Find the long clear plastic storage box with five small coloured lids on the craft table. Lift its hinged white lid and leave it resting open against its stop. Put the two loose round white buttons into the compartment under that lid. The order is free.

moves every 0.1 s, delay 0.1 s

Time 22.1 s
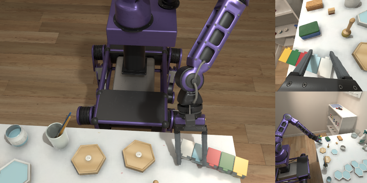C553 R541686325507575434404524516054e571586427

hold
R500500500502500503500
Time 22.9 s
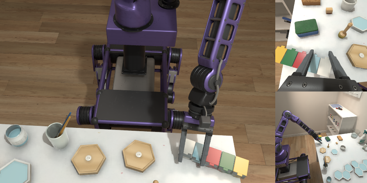C553 R541685325489580441402501520053e560572423

hold
hold
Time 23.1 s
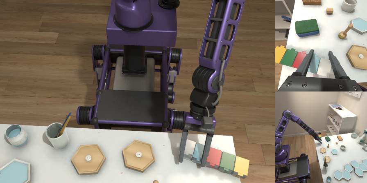C553 R541685325489580441402500519053e558570422

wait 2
R499502501
hold
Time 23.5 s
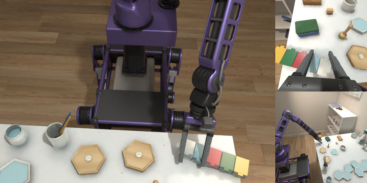C553 R541685325489580441402500519053e558570422

hold
R497507502502501504500e470485479
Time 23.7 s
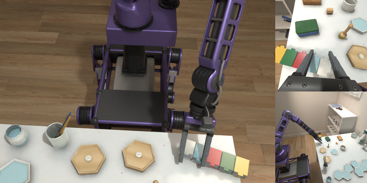C553 R541685325489580441402501519053e559571422

R498503501503501507500e444473466
R498500501503501508500e452481472
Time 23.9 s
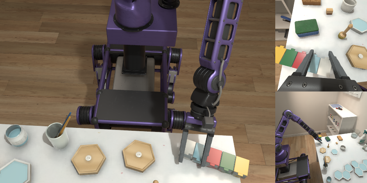C553 R541685325487580442402498520053e554568419

R498499502503501509500
R499499502504502511506
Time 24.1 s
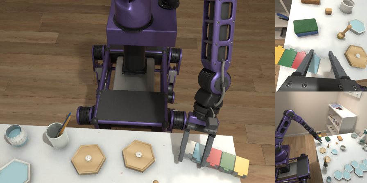C553 R541684325482580443403492521054e543563413

R498498502505503513500
R498498503505504513506
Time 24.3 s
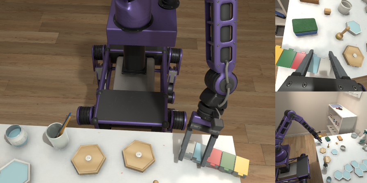C553 R541684325474580445404485523055e540563411

R497499503505505513500
R498500502504504510506
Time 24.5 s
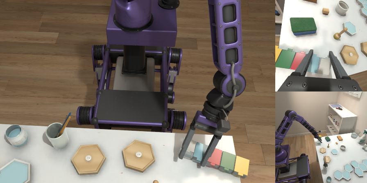C553 R541682325466579448406477525056e539564409

R498502502503502506514
R498502501502500504509
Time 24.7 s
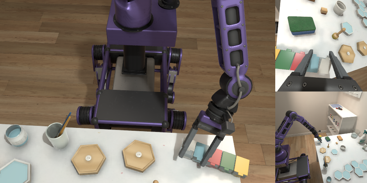C553 R540682326462578451408472527064e540565408

R499499500500500502500
R500494502499497501500
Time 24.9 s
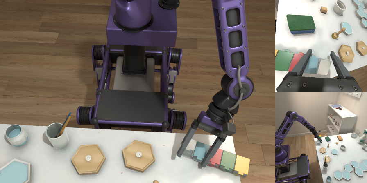C553 R540683326460578452409469526066e540566407

R502488504498492500514
R501487505496488499500
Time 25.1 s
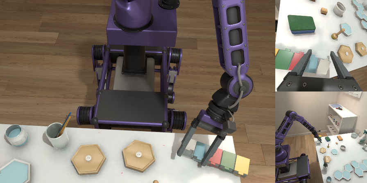C553 R540681326461577449408469524068e540565408

R498492506495485498500
R498496507495485498500
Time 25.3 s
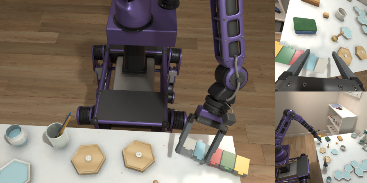C553 R540678327468576443405471515080e540561412

R498498507496485498500
R496500508497486498500
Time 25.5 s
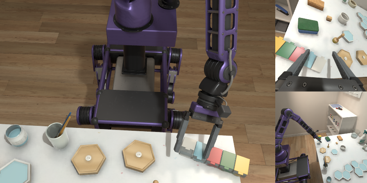C553 R540678329476574437404473505080e541559417

R495501508497487498500
R497501507497487497500
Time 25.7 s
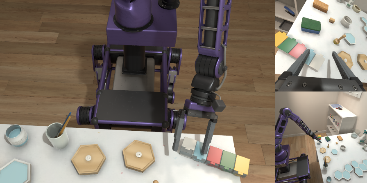C553 R539678331484573433403474495080e542557420

R498500506497485497500
R498499507497483496500
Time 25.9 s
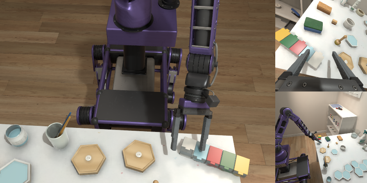C553 R538678332492572431404476486080e536555417

R499500507497485496500
R499501506498487496500e462497485
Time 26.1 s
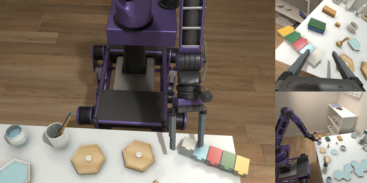C553 R537678334503570429406479475080e527553414

R500502506499489497500e451500481
R498503505499490497500e441504479
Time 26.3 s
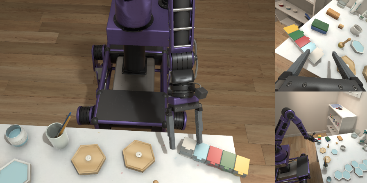C553 R537678335511569428408481467080e519552411

R499504505500491497500e435510479
R499501503499492497500e431514482
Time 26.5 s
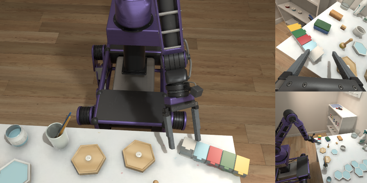C553 R537679337517568429410482461080e507553406

R499501504499492497500e430520484
R500500503499491497500e429525488
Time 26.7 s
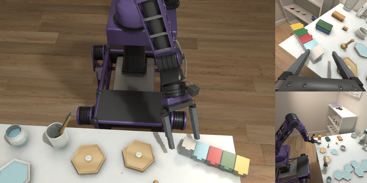C553 R537679338523567430412484456080e492556402

R499501503499490496500e419537492
R498501505499488495500e409551499
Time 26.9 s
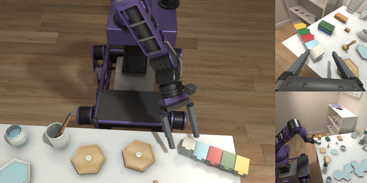C553 R537679338529566431415485450080e478561400

R498501505499486495500e413558508
R499501506500483494500e426556517
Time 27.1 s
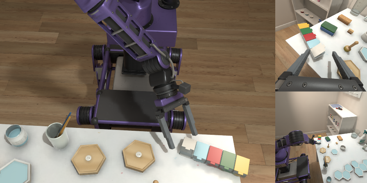C553 R536679339537565433419487443080e459571399

R498502507500482493500e443549521
R498503508500482493500e459535521
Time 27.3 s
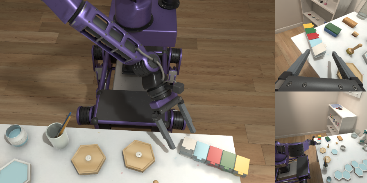C553 R536679341548563439427491433080e442583403

R498504508501483494500e473524517
R498504508502484494500e482516513
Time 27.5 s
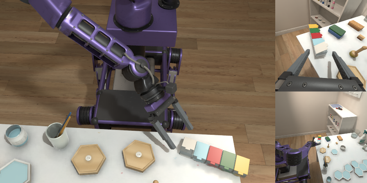C553 R535680342558561446436494424080e433590407

R499503507502486494500
R499503505502489496500
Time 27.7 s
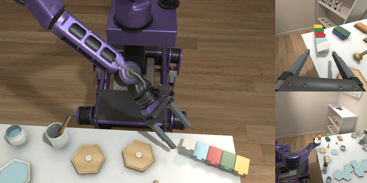C553 R535680344566559454445497417080e429594410

R499502503501493498500
hold
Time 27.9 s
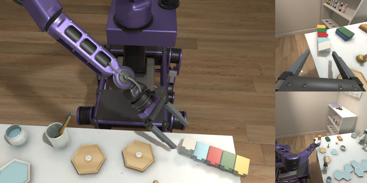C553 R534681345571558460451500413080e428595411

hold
hold
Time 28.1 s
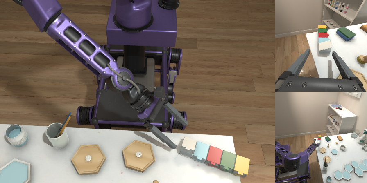C553 R534681345572557461452500412080e428595411

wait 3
R500500501500499500500
hold
